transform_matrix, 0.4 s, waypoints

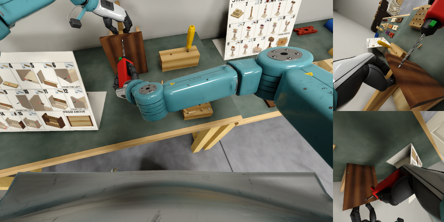R 470 137 994, 97 23 -2, -17 68 -71, 35, tips 18 22 124, 21 72 125, 4 71 125. L 670 181 1000, 31 6 -95, -22 98 -1, 11, tips 15 -35 123, 21 -61 125, 5 -61 124. Base. Head 0 62. Camera 124 -1 1363, 47 0 -88, 0 -100 0
right matrix: 0.145 -0.174 0.974 0.470 -0.695 0.683 0.225 0.137 -0.704 -0.710 -0.022 0.994; gripper: 0.035; thumb: 0.018 0.022 0.124; index: 0.021 0.072 0.125; middle: 0.004 0.071 0.125
left matrix: -0.925 -0.222 0.307 0.670 -0.213 0.975 0.062 0.181 -0.313 -0.009 -0.950 1.000; gripper: 0.011; thumb: 0.015 -0.035 0.123; index: 0.021 -0.061 0.125; middle: 0.005 -0.061 0.124
base: 0.000 0.000 0.000
head: 0.000 1.084

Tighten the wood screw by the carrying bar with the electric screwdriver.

right matrix: 0.147 -0.173 0.974 0.477 -0.691 0.687 0.226 0.137 -0.708 -0.706 -0.018 0.994; gripper: 0.021; thumb: 0.022 0.069 0.102; index: 0.020 0.040 0.113; middle: 0.004 0.054 0.118
left matrix: -0.929 -0.222 0.297 0.669 -0.212 0.975 0.066 0.181 -0.305 -0.001 -0.953 0.995; gripper: 0.000; thumb: 0.021 -0.075 0.099; index: 0.020 -0.030 0.109; middle: 0.005 -0.048 0.118
